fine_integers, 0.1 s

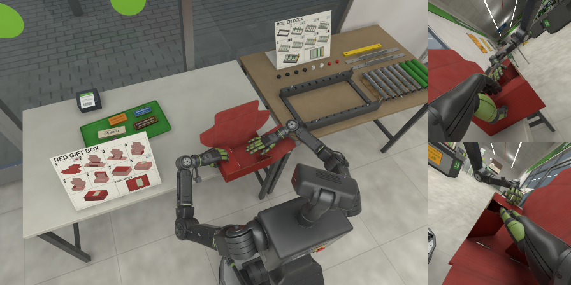R 490 -133 15, -11 42 -90, 1 90 43, 29, tips 54 104 75, 27 143 97, 4 154 102, -17 142 101, -40 124 82. L 481 107 73, 3 -52 -85, -5 85 -52, 37, tips 15 -28 123, 21 -80 126, 4 -81 125, -13 -86 122, -28 -88 109. Base. Camera -155 415 1319, 51 -21 -83, -35 -94 2
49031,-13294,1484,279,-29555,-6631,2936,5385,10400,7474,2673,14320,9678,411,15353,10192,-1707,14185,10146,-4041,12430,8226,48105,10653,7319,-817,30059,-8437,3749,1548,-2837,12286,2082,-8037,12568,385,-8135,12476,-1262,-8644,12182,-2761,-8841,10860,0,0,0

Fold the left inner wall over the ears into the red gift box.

48930,-13196,1012,238,-29499,-6490,2968,5240,10337,7646,2688,14300,9675,413,15351,10195,-1732,14489,9748,-4045,12460,8218,48029,10855,5238,-836,30767,-5754,1243,1653,-3748,11979,2083,-6550,12320,387,-6750,12325,-1263,-7160,12184,-2760,-7338,10913,-2,-9,-6
